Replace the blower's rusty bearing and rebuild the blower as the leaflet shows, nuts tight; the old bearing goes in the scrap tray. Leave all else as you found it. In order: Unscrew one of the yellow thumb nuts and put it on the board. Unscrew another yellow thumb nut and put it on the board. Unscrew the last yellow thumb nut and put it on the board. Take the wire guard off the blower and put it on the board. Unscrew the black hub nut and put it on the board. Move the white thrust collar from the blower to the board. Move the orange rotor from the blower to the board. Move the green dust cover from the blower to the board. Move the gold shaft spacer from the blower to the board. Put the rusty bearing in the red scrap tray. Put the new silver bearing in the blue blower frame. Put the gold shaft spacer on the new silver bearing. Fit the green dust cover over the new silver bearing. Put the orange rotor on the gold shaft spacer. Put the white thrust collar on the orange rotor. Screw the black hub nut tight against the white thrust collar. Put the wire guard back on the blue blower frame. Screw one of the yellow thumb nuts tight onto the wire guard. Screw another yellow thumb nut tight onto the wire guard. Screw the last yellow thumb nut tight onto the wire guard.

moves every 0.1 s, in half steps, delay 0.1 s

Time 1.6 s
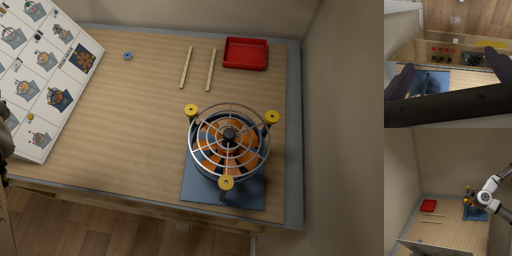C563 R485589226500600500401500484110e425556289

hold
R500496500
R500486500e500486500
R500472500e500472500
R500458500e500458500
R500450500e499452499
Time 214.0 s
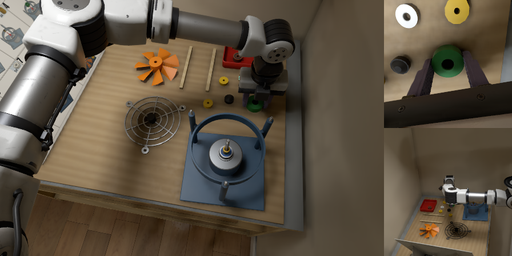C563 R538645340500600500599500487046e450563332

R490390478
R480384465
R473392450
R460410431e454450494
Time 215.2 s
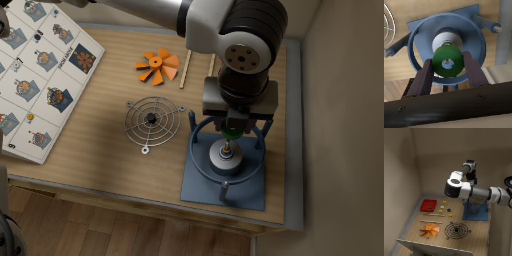C563 R514608299500600501599500487046e429539328

hold
hold
R499500498
hold
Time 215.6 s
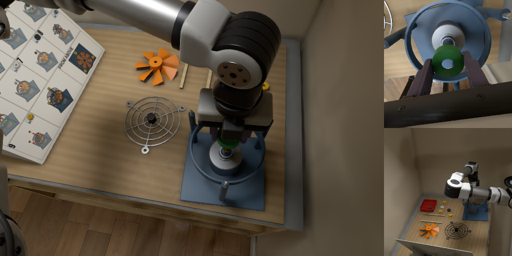C563 R514610298499600500599501487046e430539329

hold
R500502500
R500516500
R499536498
R499550498
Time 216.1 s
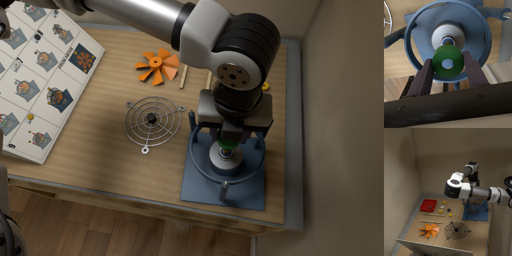C563 R514612298499600500599501487046e430541329

R499556498
R499554498e507532508
R502550499
R503536501
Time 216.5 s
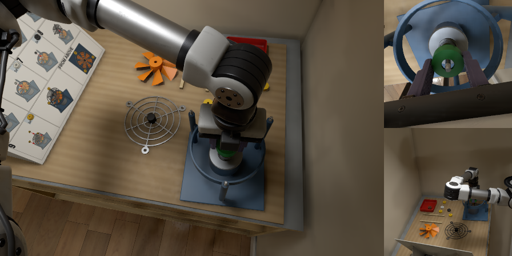C563 R514625297499600500599501487046e432547331

hold
hold
hold
R498504501
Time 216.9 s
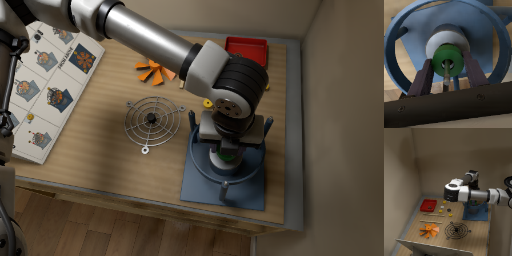C563 R514627297500600500599500487046e432548331

R498506501
R498510501
R500510500
R500514500
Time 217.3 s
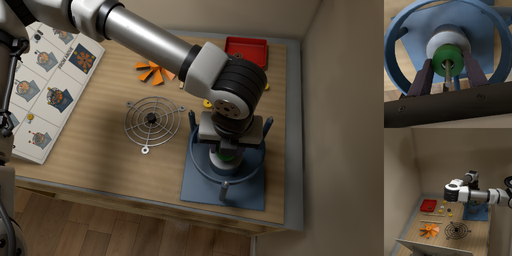C563 R513628297499600500599501487046e432548331

R500516500
R500516500
R500514500
R500510500
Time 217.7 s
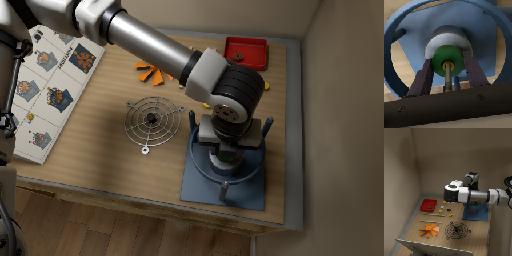C563 R513631297499600500599501487046e433550331

hold
hold
R500504500500500500520
hold
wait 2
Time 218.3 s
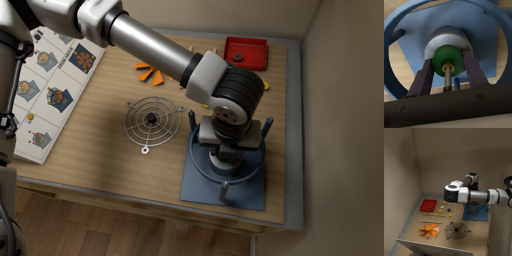C563 R513632297499600500599501487047e433550331

hold
hold
R499484498500500500496
R499458498
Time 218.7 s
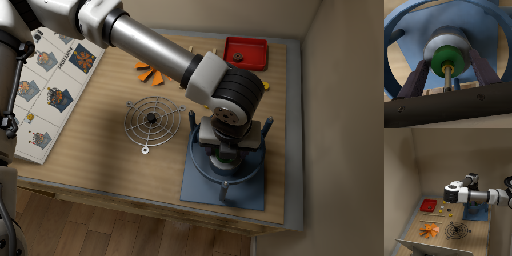C563 R513631297499600500599501487066e433550331

R499426503
R494396506
R487386519
R477394533
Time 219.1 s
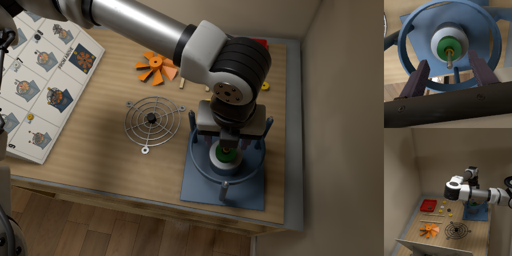C563 R512613299500600500599500487062e428540329

R467422553e440480484
R456456570
R446492585
R439522596
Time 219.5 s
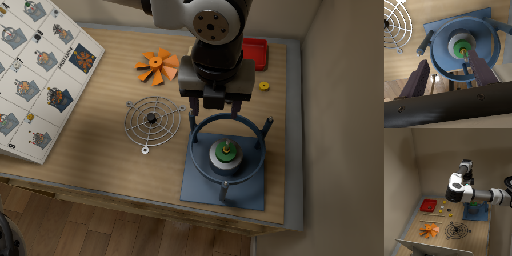C563 R504602312500600500599500487062e415538325

R437542601
R436550604
R434552606
R433552609
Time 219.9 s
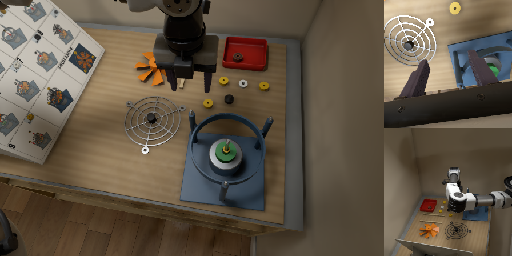C563 R491611333500600499599500487062e402545323

R434554606
R436554604
R439554601
R440556598
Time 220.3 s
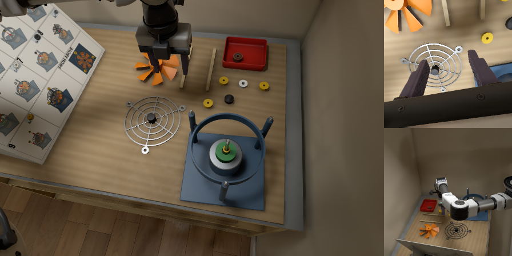C563 R478622354499600499599500487062e395552321

R441556596
R443556595
R452548584
R462542561
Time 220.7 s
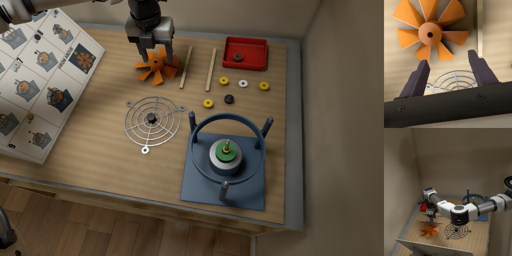C563 R467633373500600499599500487062e395559321

R477528537
R491514516
hold
hold
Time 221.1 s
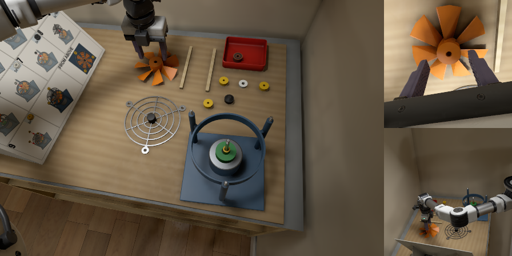C563 R464637378499600500599501487062e395562322

R503516501
R503532501
R503540501
R502532499
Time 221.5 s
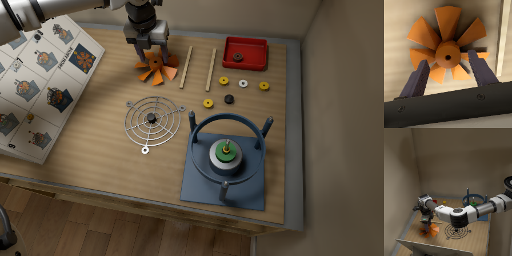C563 R464642378499600500599501487062e396564322

R502518499
hold
hold
R498500501500500500460
R498500501500500500460
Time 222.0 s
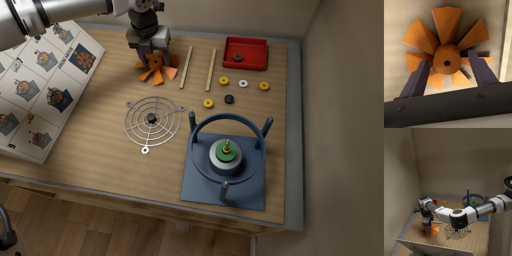C563 R464644378499600500599501487062e396566322

R500500500500500500460
hold
R500500500500500500460
R500500500500500500460
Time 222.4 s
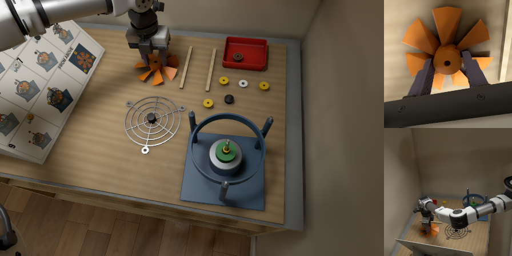C563 R464644378499600500599501487041e396566322

R500500500500500500490
R500500500500500500490
R500500500500500500490
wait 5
R500472500
R501442497
R507408489e492458494
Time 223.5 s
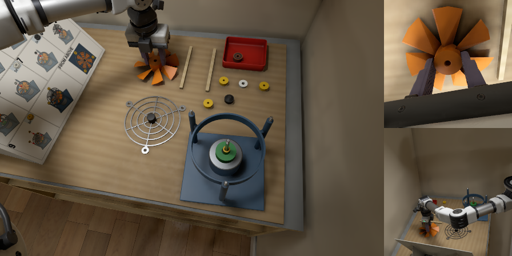C563 R464639378499600500599500487041e396563322

R513392477e491452492
R525386460
R536392444
R546406430
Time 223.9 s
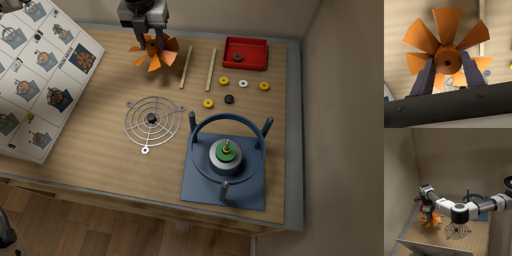C563 R469617370500600500599500487041e394552320

R552416421
R561430410
R566440402
R570452394
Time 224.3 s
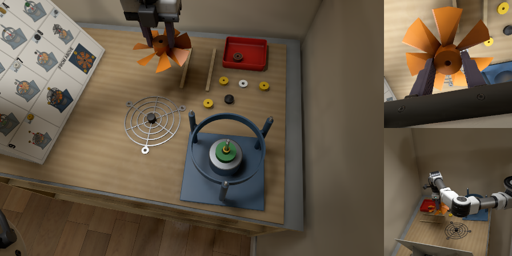C563 R480602353499600500599501487041e397542319

R567460393
R566468389
R564472390
R568478389
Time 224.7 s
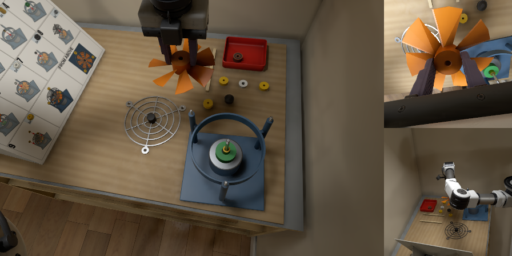C563 R493595331499600500599501487041e404535320

R572488387e563498525
R571500385e577520533
R566516387e582518530
R555534406e577506521
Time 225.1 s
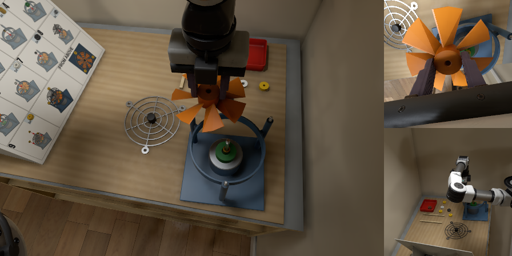C563 R507595308499600500599501487041e419535325

R543548427e566508516
R528554457
R515550480
R504532494
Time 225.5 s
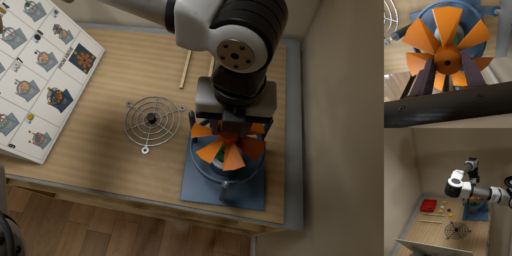C563 R514606297499600500599501487041e429538328

hold
hold
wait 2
R499502503
R497504505
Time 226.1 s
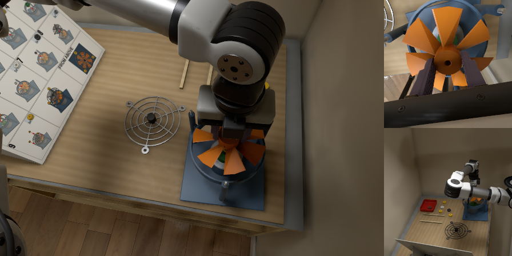C563 R514607297499600500599500487041e429539328

R499508504
R501510502
R500512500
R500514500
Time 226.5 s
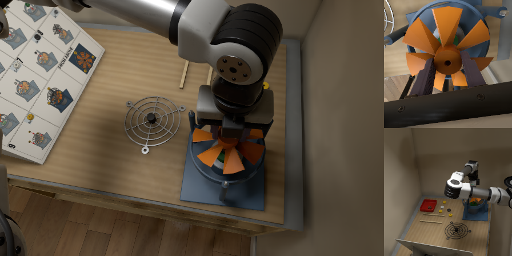C563 R513608298499600500599501487041e429539329

hold
hold
hold
R500518500
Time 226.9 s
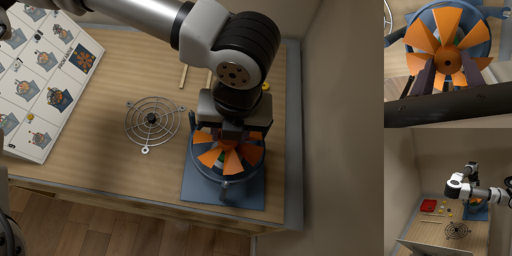C563 R513610297499600500599501487041e429540329

R501536502
R501546502
R500542500
R499530498
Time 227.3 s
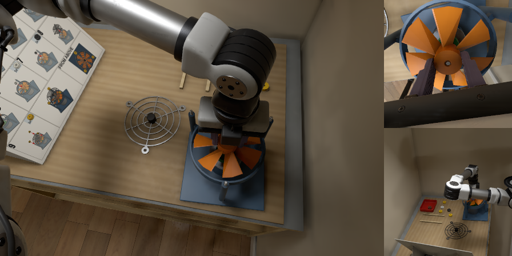C563 R514618298499600500599501487041e431544330

R500520500
R500510500
hold
hold
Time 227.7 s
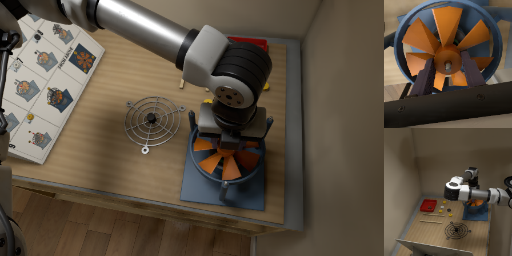C563 R514620298499600500599501487041e431545330

hold
R500502500500500500521
hold
hold
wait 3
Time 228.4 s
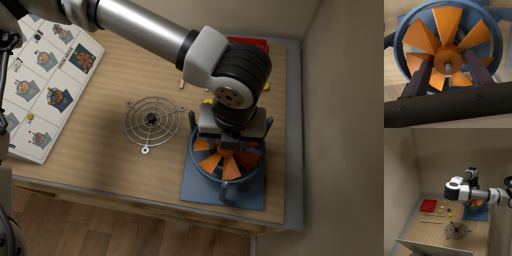C563 R513621298499600500599501487062e431545330

R500488500500500500482
R501470504
R505460515
R510466537
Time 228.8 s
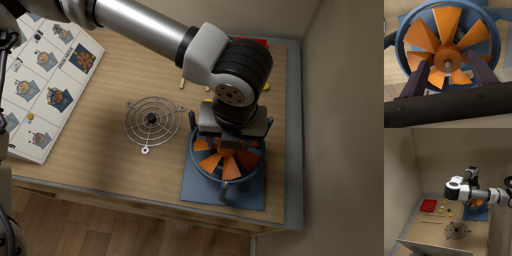C563 R514617298499600500599501487053e430542329

R517482564
R525500593
R530516608
R534528613
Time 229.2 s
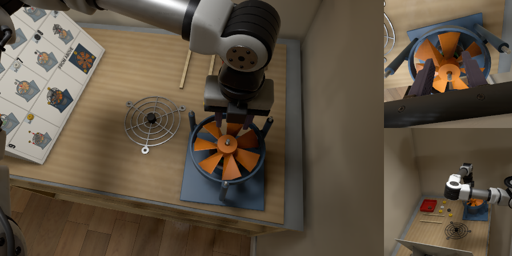C563 R518614312499600500599501487044e430544330

R534536613e522536509
R532544614e528540509
R529550613e530546509
R531556610e542542507
